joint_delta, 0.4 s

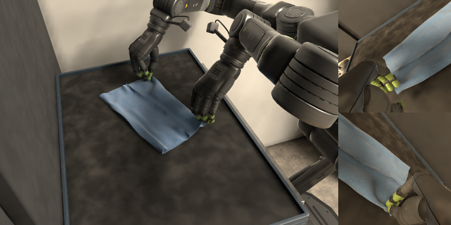R joints 82 75 -58 115 -99 73 -159, 470 -317 18, 0 0 -100, 94 33 0, 0, tips 15 43 123, 23 50 125, 9 53 127, -13 47 122, -28 49 110. L joints 126 -2 -95 108 87 -98 126, 371 -80 39, 0 0 -100, -94 -34 0, 28, tips 15 -25 124, 21 -68 125, 4 -69 125, -12 -69 122, -27 -70 109. Torso joints 223. Camera 618 463 567, -19 -72 -67, -95 30 -4

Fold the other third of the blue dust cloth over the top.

R500500500501500500501500t504532482i496478489m497486493l500500500 L487502490465482514467489t501488497i500506499m501504500r500505500l500505500
